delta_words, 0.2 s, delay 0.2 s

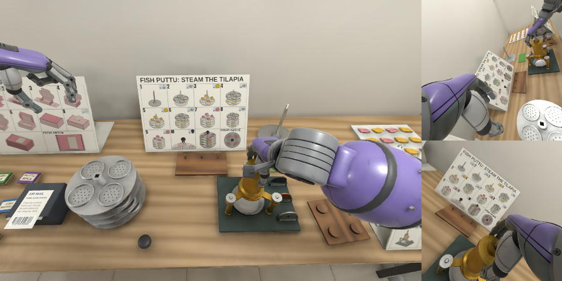R 120 417 272, 0 100 0, -6 0 100, 64, tips 13 7 124, 24 86 125, 6 86 125, -10 42 57. L -356 258 352, 0 100 0, -77 0 -64, 52, tips 15 -13 125, 24 -80 125, 6 -80 125, -10 -40 66. Base. Head 0 48. Camera 622, 0 74 67, 100 0 0

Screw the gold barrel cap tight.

R down 1 tipnear 1 ccw 47 open 10t501494500i499505500m500505500r500498506 L right 0 close 1t500500500i500501500m500500500r500500500 B500500500 E500500
